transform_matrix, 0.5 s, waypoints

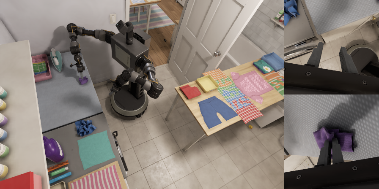R 495 -230 880, 27 44 -86, -44 -73 -52, 6. L 466 220 1070, 35 -35 -87, -80 -59 -9, 38. Base. Camera 924 897 2238, -45 -34 -83, -70 71 9
right matrix: 0.858 -0.441 0.265 0.495 -0.514 -0.734 0.444 -0.230 -0.001 -0.517 -0.856 0.880; gripper: 0.006
left matrix: 0.482 -0.801 0.355 0.466 -0.724 -0.592 -0.354 0.220 0.494 -0.086 -0.865 1.070; gripper: 0.038
base: 0.000 0.000 0.000

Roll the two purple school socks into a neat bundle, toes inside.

right matrix: 0.869 -0.424 0.256 0.497 -0.495 -0.744 0.450 -0.230 0.000 -0.517 -0.856 0.881; gripper: 0.020
